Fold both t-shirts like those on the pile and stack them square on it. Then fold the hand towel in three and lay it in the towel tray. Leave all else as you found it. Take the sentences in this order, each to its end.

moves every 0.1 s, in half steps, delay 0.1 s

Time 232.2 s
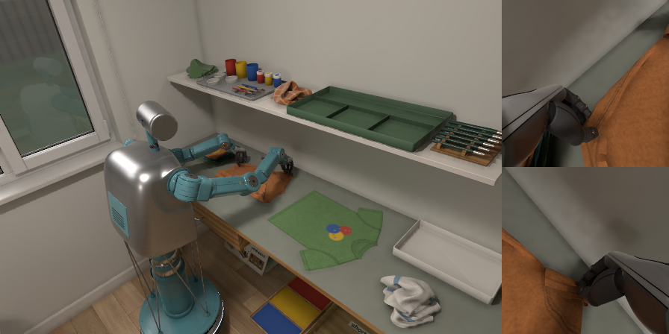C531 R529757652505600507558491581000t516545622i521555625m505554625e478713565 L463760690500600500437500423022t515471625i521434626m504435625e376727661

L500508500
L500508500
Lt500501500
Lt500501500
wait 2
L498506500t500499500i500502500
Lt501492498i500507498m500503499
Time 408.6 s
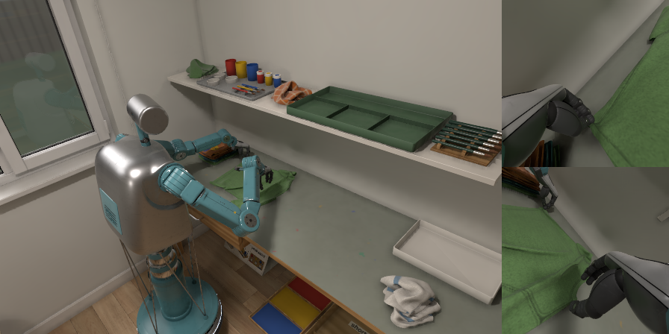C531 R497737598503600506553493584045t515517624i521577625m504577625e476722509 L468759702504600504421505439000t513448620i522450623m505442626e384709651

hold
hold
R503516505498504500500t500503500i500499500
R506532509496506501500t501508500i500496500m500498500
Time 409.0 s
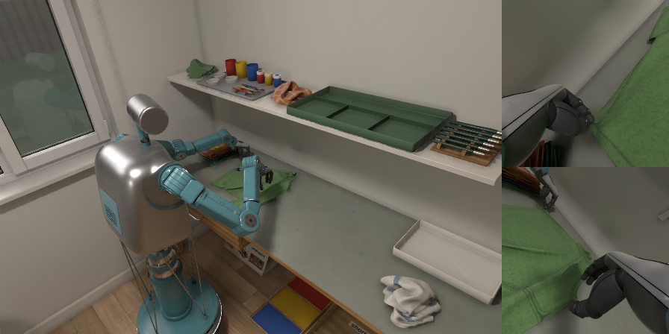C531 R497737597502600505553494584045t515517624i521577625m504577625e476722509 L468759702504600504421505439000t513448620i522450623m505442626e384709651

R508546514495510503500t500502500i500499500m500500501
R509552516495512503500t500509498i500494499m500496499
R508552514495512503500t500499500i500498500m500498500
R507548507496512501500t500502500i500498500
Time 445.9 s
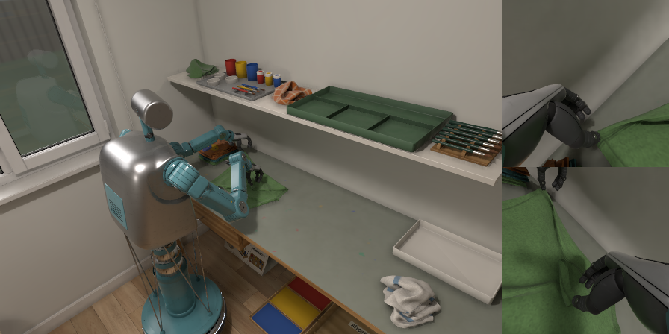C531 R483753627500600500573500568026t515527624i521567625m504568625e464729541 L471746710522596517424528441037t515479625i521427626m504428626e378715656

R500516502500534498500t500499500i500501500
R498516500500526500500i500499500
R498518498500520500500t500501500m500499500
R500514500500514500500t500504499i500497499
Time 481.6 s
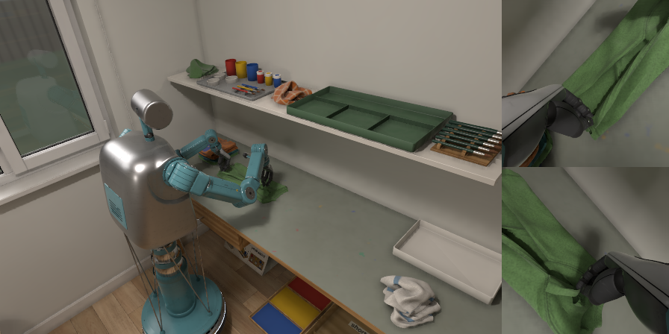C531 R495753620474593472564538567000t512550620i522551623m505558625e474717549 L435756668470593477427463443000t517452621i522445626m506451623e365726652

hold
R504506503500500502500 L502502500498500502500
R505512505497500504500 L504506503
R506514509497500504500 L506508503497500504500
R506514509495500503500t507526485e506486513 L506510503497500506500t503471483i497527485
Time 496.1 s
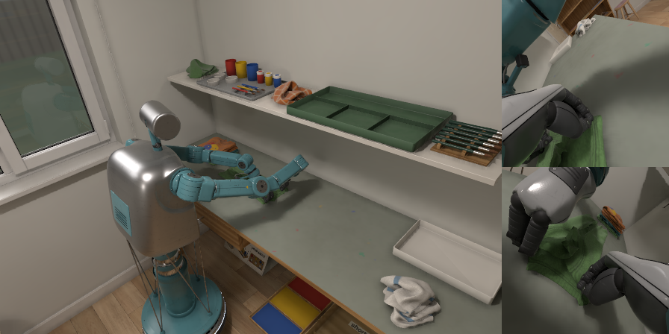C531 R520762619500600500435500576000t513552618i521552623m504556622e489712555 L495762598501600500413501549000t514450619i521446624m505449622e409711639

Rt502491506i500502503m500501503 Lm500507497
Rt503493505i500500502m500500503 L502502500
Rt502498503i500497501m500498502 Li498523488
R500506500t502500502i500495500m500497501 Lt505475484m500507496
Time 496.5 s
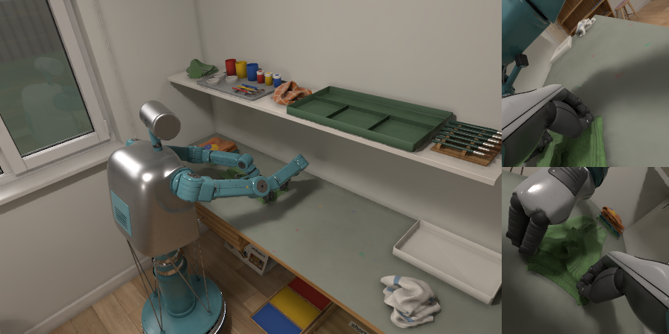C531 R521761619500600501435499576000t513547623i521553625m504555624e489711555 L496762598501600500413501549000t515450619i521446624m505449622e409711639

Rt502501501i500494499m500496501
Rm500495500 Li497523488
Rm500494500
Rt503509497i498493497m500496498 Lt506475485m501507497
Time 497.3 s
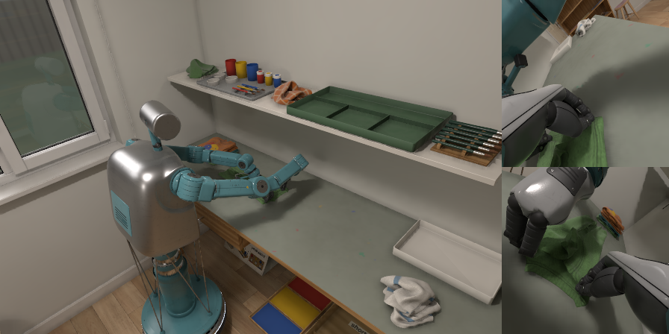C531 R521761619500600501434499576000t513549624i521548625m506552626e489712555 L496762598501600500413501549000t515450621i522446625m504449623e410711639

Lt500500502i499505500m500503501
Ri496474484m499483490 Li500507499m500503501
L500504502t501495498i499509497m500502499
R500496500 L498498502t503478490i497522491m501510495
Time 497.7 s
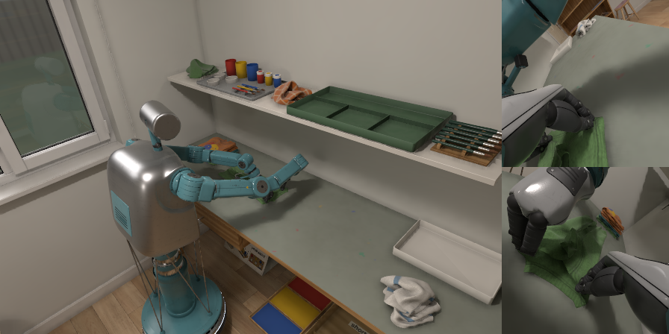C531 R520761619500600501434499576000t513551623i522546624m505553626e489712554 L496761598501600500413501549000t515453624i522445627m504451626e410711639

R500486500 L498490502t506462479i496530484m502514492e500488508
R500478500t509537477 L498478500t507459476i495531483m503515492e504478513
R500476500i496475485 L496472499t507462477i495528483m503513492e503476515
R497480504t507527485i497482490m501489493 L493476503500502500500t506473485i497519490m502509494e501480516
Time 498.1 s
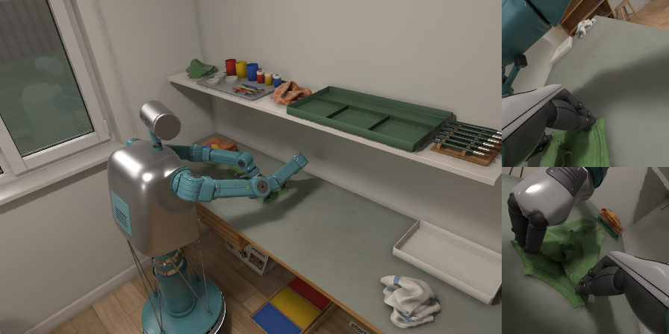C531 R520759619500600501434499576000t512551623i521546624m503552626e489712554 L496760598501600500413500549000t513450623i522451625m503453625e410709641

R495484507t504510495i499492496m501493496 L491482506500504500500t503487494i498511495m501504497e499482516
R487490514498500500500t503489501i500507501m501502499 L488488510500506502500t502508501i500497500m500494500e494484519
R484492517t503491502i500506502m501499500 L483492513500506502500i499498500m500498500e491486525
R484496517t503489502i500507501m500503500 L481496515t501511502i499496500m500493501
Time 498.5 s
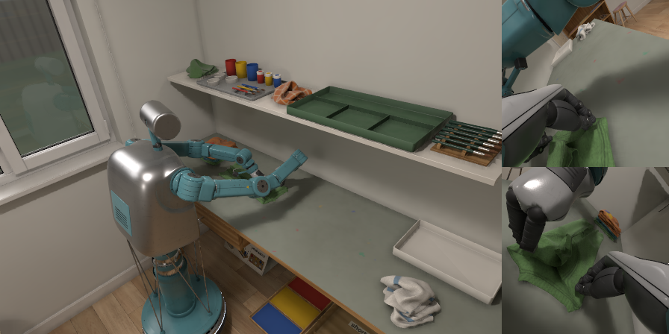C531 R519755621500600501435499576000t513549623i522548624m503553626e489711554 L494755599501600500414500551000t514451623i523449626m504451625e409705644

R487498516t503485502i500512501m500508500 L483496513500504500500t501516502i499492500m500489501
Rt502482501i500515501m501514501 L489498506t501520502i500486501m500483502
R497500504t500482500i499517500m501516500 Lt500519501i499484500m500484500
Lt500513500m500488500
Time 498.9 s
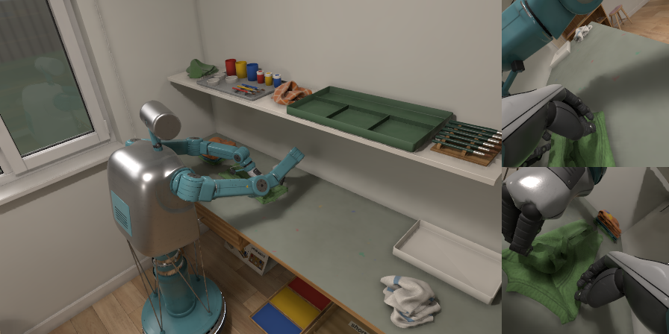C531 R516754624500600500435500576012t515534625i522561626m504562626e488711556 L490754602501600500415500553011t515466625i522439626m504440626e407704649

Li499494499
hold
hold
R500504500 L500506502
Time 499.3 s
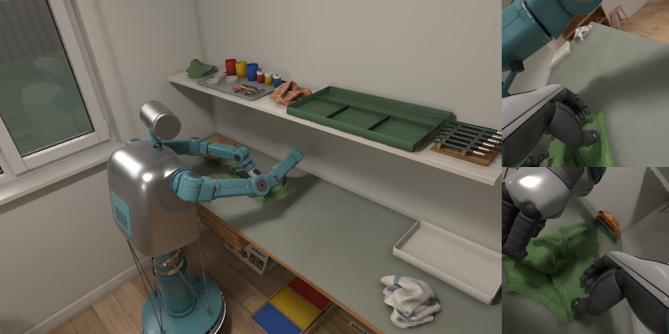C531 R516754624500600500435500576036t515521624i521572626m504572626e488711556 L490754602500600500415500553035t515478625i521428625m504428626e407704649

R498510502 L497512504
R496516501 L497518504
R496518499t500501500i500499500m500499500 L499520504t500499500i500501500m500501500
R498518500 L500520502
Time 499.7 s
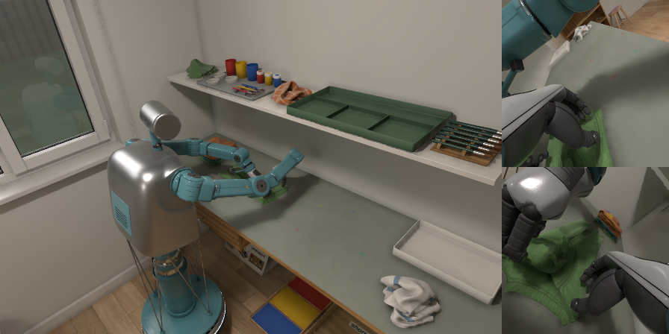C531 R516756624500600500435500576036t515521624i521572626m504572626e488712556 L490756602500600500415500553036t515478625i521428625m504428626e407705649

R500518500t500502500 L500518500
R498514500m500499500 L500514500
R498510500 L502510502
hold
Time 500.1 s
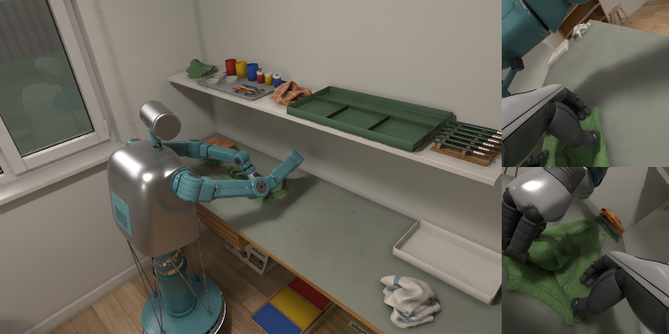C531 R515759624500600500435500576033t515523624i521571626m504571626e487713556 L490760602500600500415500553034t515478625i521429625m504429626e406707648

L500502500
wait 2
Lt500499500
R500504500 L500504500
R500508500 L500508500
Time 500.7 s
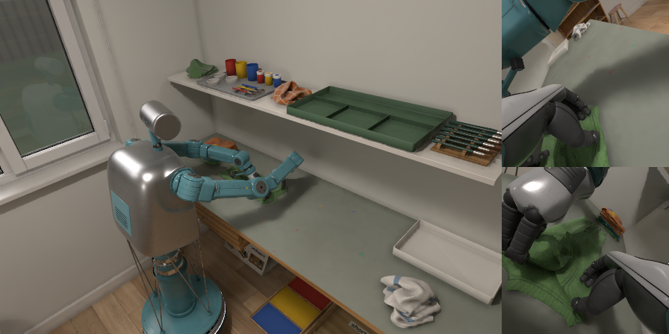C531 R515760624500600500435500576033t515523624i521571626m504571625e487714556 L490760603500600500415500553034t515477625i521429625m504429626e406707648

R500512500 L500508500
R502510500
R502510500 L500508500
R500510500 Lm500500499
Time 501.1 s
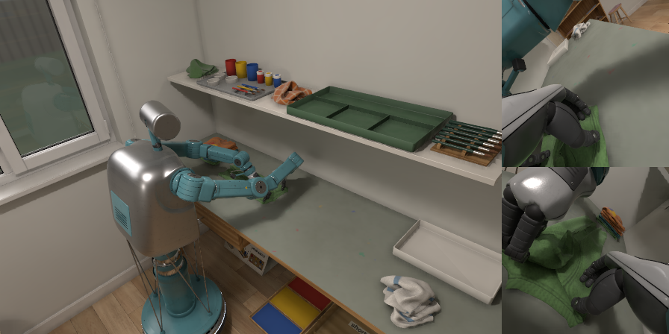C531 R515761624500600501435499576033t515523624i521571626m504571625e487714556 L490761602500600501415500553033t515477625i521429625m504429626e406708648

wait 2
Rt501500500 Lt500500499i500501500m501501500
Rm499501500
hold
Lt500499500
Rm500502501 Lt500498500i500502499
Rt500502500i500499500m500499501 Lt501492499i500506499m500502500
Rt500507499i500496499m500499500 L500508500t502482496i500512497m500505499
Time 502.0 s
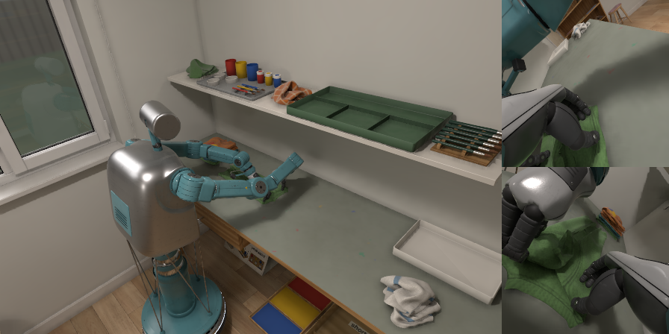C531 R515761624500600501434499576033t515523624i521570625m504570625e487714556 L490761602500600501415500553033t515478624i521430625m505430625e406708648

Rt501514497i500491498m500496499 Lt503472491i499517495m500509497
R502510498t501517495i499489497m500495498 Lt502478493m500508498
Rt501511497i499492498m500496499 L502506500t501492498i500506499
Rt500502500i500497500m500498500 L502506500t500501502i500502501m500501501
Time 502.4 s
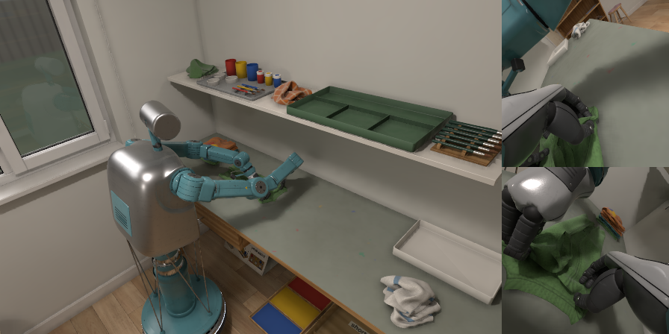C531 R515761624500600501434499576016t516535622i521564624m504567624e487714556 L490762602500600501415500553003t516458619i520443622m505437623e406708648

Rt500496502i500500501m500500501 L500506500t500503502i500500501
Rt499494502i500501501 L500508502t500504502i500499501m500500501
R501510496 L500508502500500502500m499500501
Rt500496501i500502501m500500501 Lt500505502i501497502m499499502
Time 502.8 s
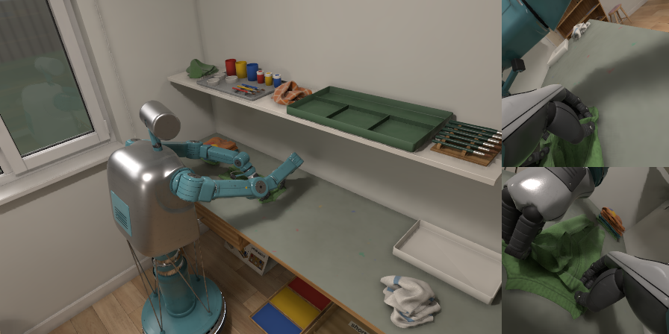C531 R515761624500600501435499576014t516535622i521562624m504566624e487714556 L490762602501600500416501554005t516461621i520443623m505439623e406708648

Rt500495501i500503501 Lt499509502i501493502m500496502
Rt500494501i501504501m500501501 L500510502t499511503i500491502m500495502
Rt500494501i501504501 L500510502t499511502i500490501m500494501
Ri501505501 Lt500511502i500491501m500494501
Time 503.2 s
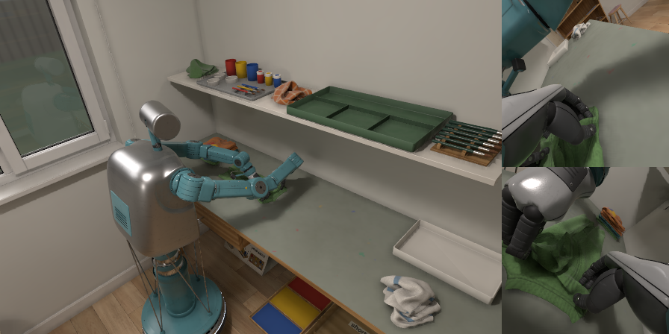C531 R515761624500600501435499576020t515530623i521563624m504566625e487714556 L490761602501600500416500554012t515466623i521439624m504438624e406708648

Rt500496501i500505501 L500510502t500511502i500492502m500494502
Ri500506501 L500508502t500511502i500493502m500495502
R500510498t500500501i500502501m500499501 Lt500506502i500498501m500499502
Rt500505499i500499500m500499500 Lt500498500i500501500m500499500
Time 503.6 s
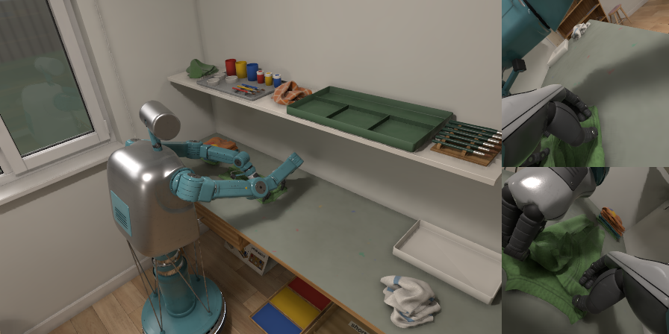C531 R515761624500600501435499576023t515527624i521565625m504567625e487714556 L490761602500600500416500554023t515471624i521433625m504434625e406708648

Rt501515496i500493498m500496499 Lt501490498i500506498m500502499
Rt502523492i500487496m501492497 Lt501484495i500510497m500504498
Rt502522492i499486496 L500508502t502483495i500511497m500505499
R503508496t502519492i499486495m500492498 Lt502478491i500513495m500507498
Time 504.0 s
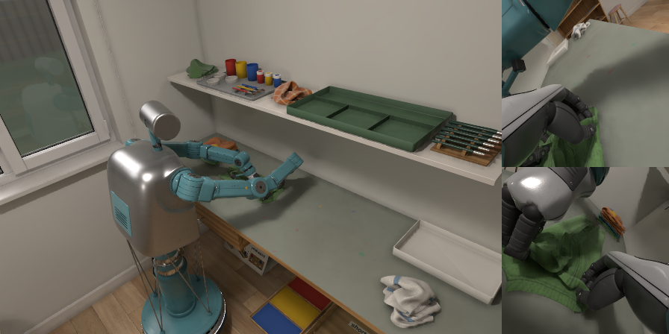C531 R515762624500600501434499576004t516542620i521559623m504562623e487714556 L490762602500600500416500554008t516461622i521440623m504437623e406708648

R503508496t502521490i499483493m500492498 Lt503478489i499514494m500508497
Rt503522489i500482493m500492498 L500506502t503477488i499516493m500509497
R502510498t503520490 L500508500t503479489i499516494m500507498
Rt502517493i499485495 Lt503480491i500515495
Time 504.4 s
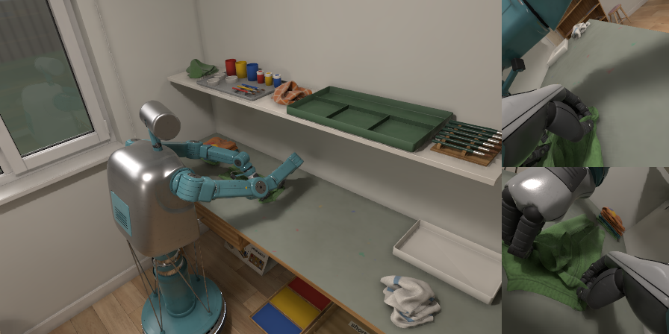C531 R515761624500600501435499576001t517542621i522559624m504559624e487714556 L490762602500600500416500554000t516456620i521442623m504442622e406708648

Rt500513495i498488496m500495498 Lt502484493i499513496m501505499
Rt500509497i498490497m500496499 L500510502t501487495i499511496m501504499
Lt501489496i499509497m500503500
Rt500511496 L500510502t501489496
R503510496t501515494i499488495m500495498 Lt502486494i500511496m500505499
Rt503525487i499481491m501491496 L500508502t503476489i499518493m501508497
Rt503529484i498478489m501489495 Lt504472485i499520491m501509496
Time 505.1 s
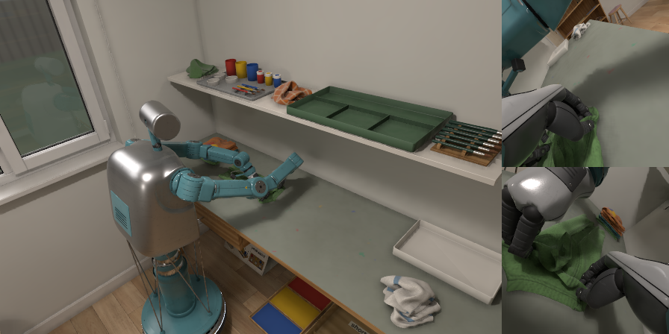C531 R515761624500600501435499576002t516541622i521558624m504559624e487714557 L490762602501600500416501554000t516457621i521442624m504442624e406708648

Rt503531483i496477489 Lt504470483i499523489m500510495
Rt503531482m500488495 Lt505469482i500524488m500511495
Rt504531482i495477489
Rt504532481i495476488m500487494 L500510500t504468481
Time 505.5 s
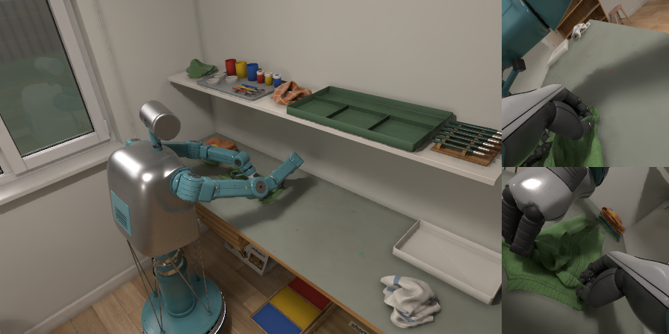C531 R515761624500600501435499576000t517542622i524557624m505558624e487714556 L490762603501600500416500554000t516456622i522442624m504443623e406708648

Ri496475488 Lm501511495
L500508500i498525488
Rm501487494 Lm500511495
Rt505533481i497475487
Rm501487494
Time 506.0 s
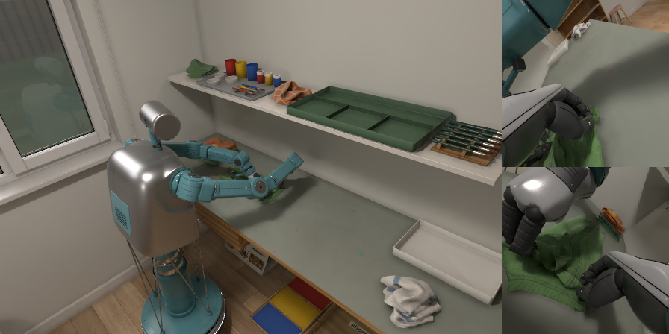C531 R515761624500600501434499576000t516542622i522557625m504557624e487714556 L490761603501600500415500553000t517456622i522442625m505444624e406708648

Lm501511495
Ri497474487
hold
Lt504467481
R509510496t505534481 L503508494
R514506489 L508506489
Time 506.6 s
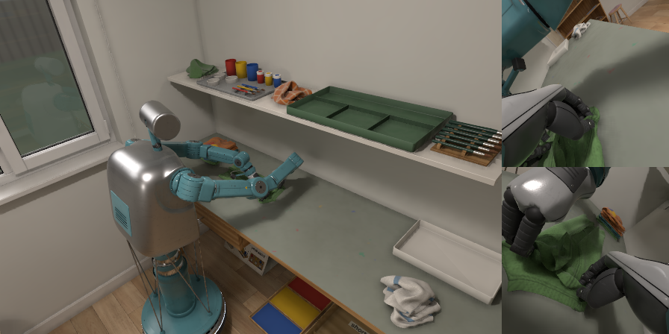C531 R515761624500600501434499575000t515542622i522557625m504557624e487714556 L490761603501600500415500553000t517457622i522443625m505444624e406708648

R520500483 L513500484i497525487m500512494
R522492482496502499500t505534480m501486493 L516494481
R517484485i498473486 L514486482
R510478490 L510478490
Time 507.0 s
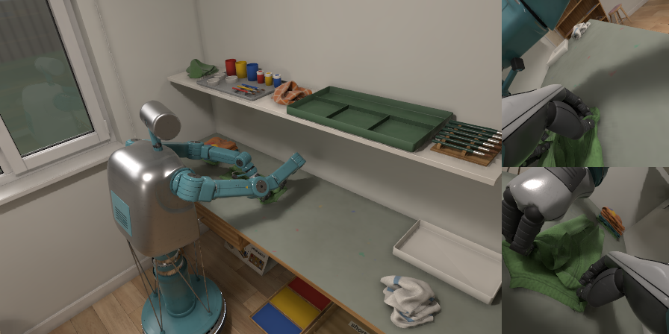C531 R518760622500600500435500576000t515542622i521557625m503557625e488712556 L492761600500600500416500554000t517456622i522442625m505444624e408708645

R503470496499500496500m502486494 L505470497498498500500e506476503
R500464502497500493500 L502464502496498497500i497526487e501466516
R493458507497500493500 L496458507496498497500e495468524
R488454510497500493500t506535480m502486493 L492452509496498497500
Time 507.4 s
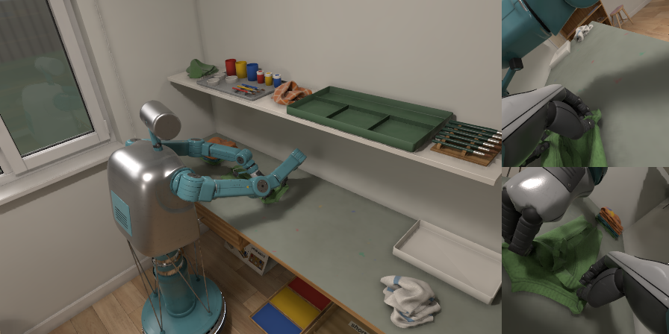C531 R520754620503600498435503576000t515542622i521557625m503557625e489711554 L494755599501600499415501553000t517456622i522442625m505444624e410703645

R487454512497500493500 L490450510496498497500t504467480
R487456514497500493500 L488454510494500497500e488472530
R484458517495500493500 L485458515494500497500e485464536
R480460519496500491500i498472486 L484460521494498497500
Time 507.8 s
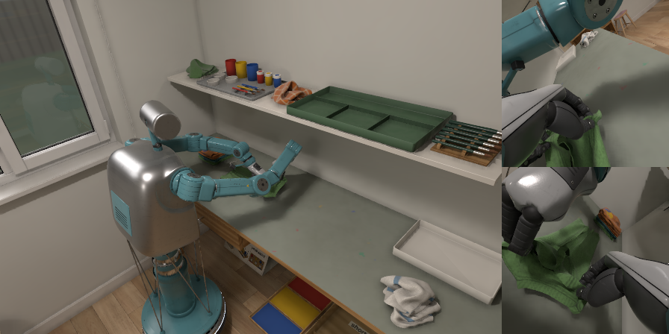C531 R518746622507600496435507576000t515542623i521557625m504557625e490709555 L492746600503600497415504552000t517456622i522442625m505444624e408697651

R477464522496498491500 L479462524495498495500
R475466526496498491500 L474466528
R470468531494500491500t505536479m500485493 L473468531494500497500
R467472534494500491500 L475470534494498497500
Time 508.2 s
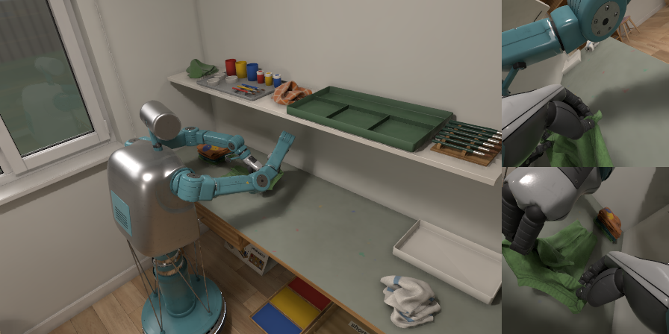C531 R513736627514599493436515575000t516541623i522556625m505556625e489706558 L487737606506600493414509551000t517456622i522442625m505444624e403693659

R473476531496500491500e493478523 L477478532496498497500
R481482525497500493500t505537479e500478512 L481484525496500497500
R489490514i497472486e501484506 L489492512
L495498503
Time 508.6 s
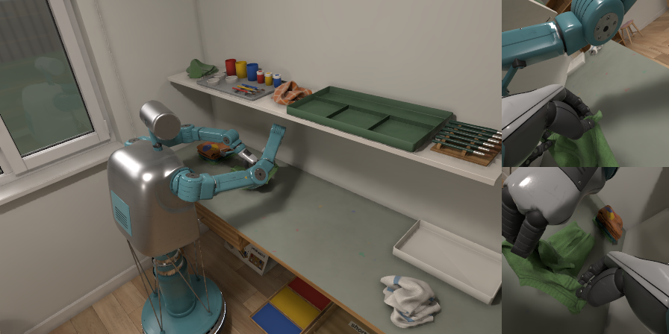C531 R508732633520597490437521575000t516541623i522556625m502555625e488702563 L483732611509599491414512550000t517456622i522442625m505444624e396692666

Rt505538478i497472485
Rm503486493
hold
hold
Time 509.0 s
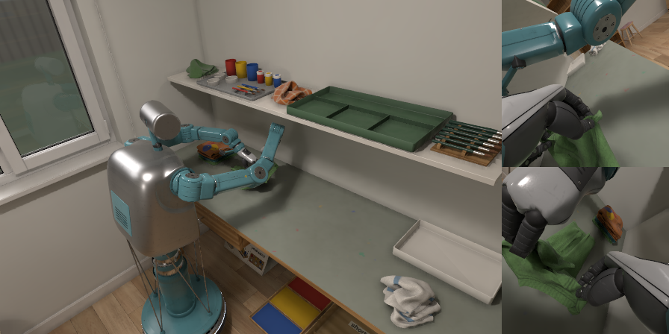C531 R507731634521597489437522574000t515541624i521556626m503555625e488701563 L482731612509599490414513550000t517456622i522442625m505444624e396692666

hold
hold
hold
R492498511498500498500 L490498510498500498500
R482496521497498495500e496484511 L479496522497500495500
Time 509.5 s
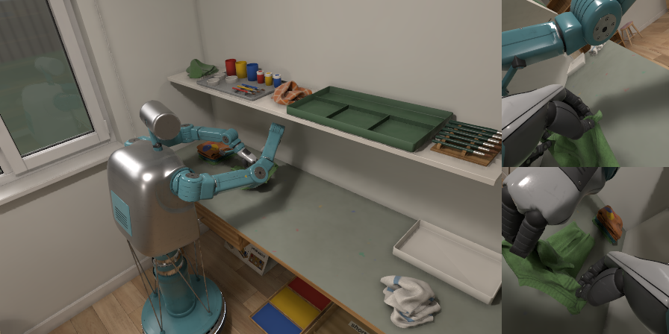C531 R507731634521597489437522574000t516541624i522556626m505555626e488701563 L482731612509599490414513550000t517456622i522442625m505444624e396692666

R469494535498498491500e492480521 L466494536495500495500
R461494541496498489500 L461492545493500495500
R456494546496498489500 L456492548491500492500e437508541
R458496547496498489500 L455494550491500492500
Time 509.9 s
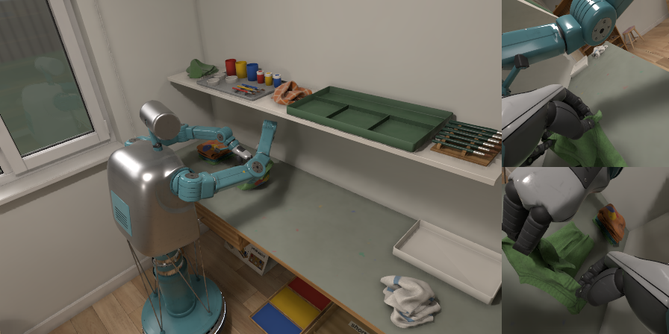C531 R500730642527595487437528573000t516541624i522556626m505555626e485698568 L475730620513598486415519549000t517456622i522442625m505444624e387694673

R466496540496498491500 L464496540493500495500
R476496530497500493500 L475498526494500497500
R487496516499500496500 L487500512
hold
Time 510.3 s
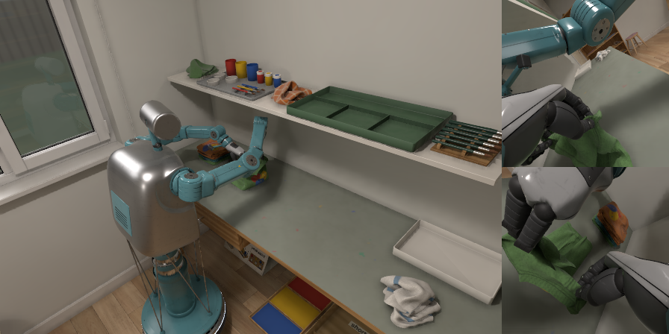C531 R494729649532593485439533572000t516541624i522556626m505555626e479694575 L469729627517597481416524548000t517456622i522442625m505444624e376696679

hold
hold
hold
hold
Le501520496
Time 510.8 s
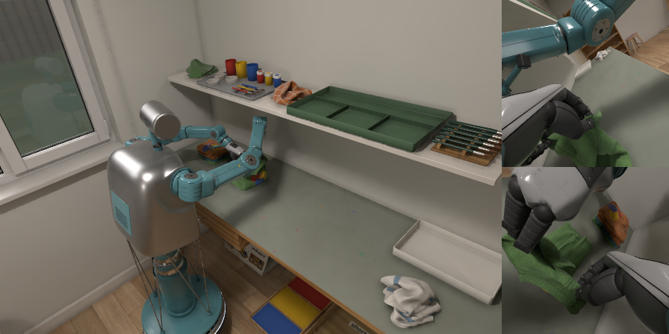C531 R494729649533593485439534572000t516541624i522556626m505555626e479694576 L468729628517597481416524548000t517456622i522442625m505444624e376696679

Le502548488
Le504566478
Le507568473
Le510566469
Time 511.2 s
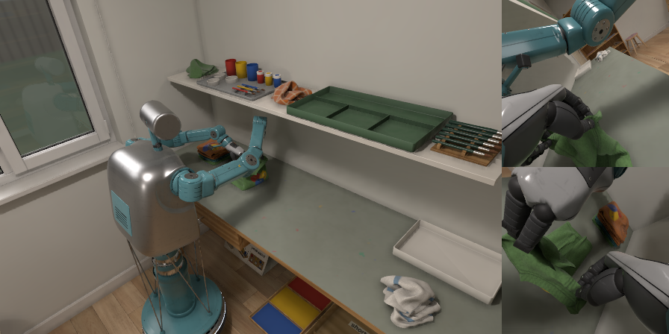C531 R494729649533593485439534572000t516541624i522556626m505555626e479694576 L468729628517597481416524548000t517456622i522442625m505444624e376704676

Le513564464
Le514562458
Le517558452
Le520554451
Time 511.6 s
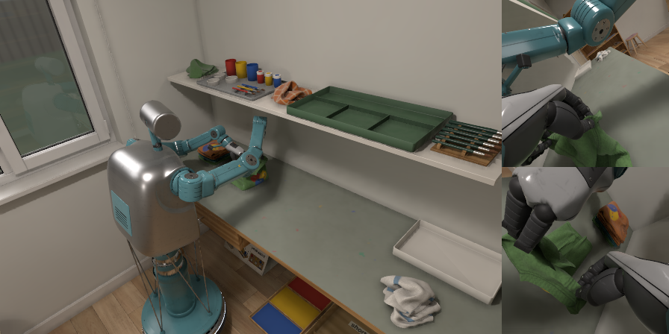C531 R494729649533593485439534572000t516541624i522556626m505555626e479694576 L468729628517597481416525548000t517456622i522442625m505444624e379718669

Le513536464
hold
L500498500
hold
